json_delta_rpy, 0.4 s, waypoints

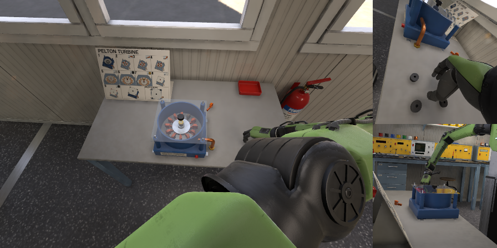R 187 -523 49, 0 0 -100, 97 25 0, 44, tips 15 17 124, 23 76 126, 7 76 125, -10 40 66. Base. Head -37 57. Camera 103 -43 786, 43 -33 -84, -61 -80 0

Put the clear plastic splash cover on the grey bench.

{"arm": {"position": {"x": 3.2, "y": 0.5, "z": -0.5}, "rotation": {"roll": 0.0, "pitch": 0.5, "yaw": 0.0}, "thumb": {"thumb_x": 0.1, "thumb_y": 0.6, "thumb_z": 0.0}, "index": {"index_x": 0.0, "index_y": 0.1, "index_z": 0.0}, "middle": {"middle_x": 0.0, "middle_y": 0.1, "middle_z": 0.0}, "ring": {"ring_x": 0.0, "ring_y": 0.0, "ring_z": 0.1}}, "base": {"forward": 78.4, "left": 0.9, "turn_left": 1.0}}
